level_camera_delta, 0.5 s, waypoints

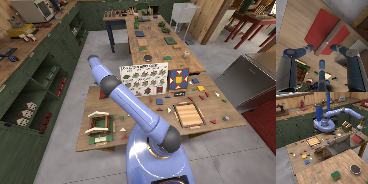R -299 632 518, -2 100 -1, 97 3 22, 52, tips 0 -35 146, 30 17 146, -29 17 146. Base. Head -8 55. Camera 770, 0 82 57, 100 0 0

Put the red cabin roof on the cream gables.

R507505514502507497499i500500500m500500500 B500500500 E500500
